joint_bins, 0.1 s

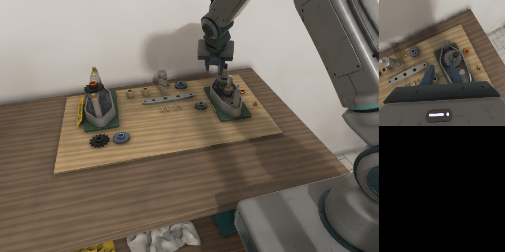R joints -29 38 -20 99 -15 21 -130, 678 90 156, 47 -18 -87, -37 -93 0, 37. Torso joints 555. Base. Camera -132 403 613, 74 -20 -64, -27 -96 -1

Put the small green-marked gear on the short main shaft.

121 135 124 129 128 123 138 86 128 128 128 128
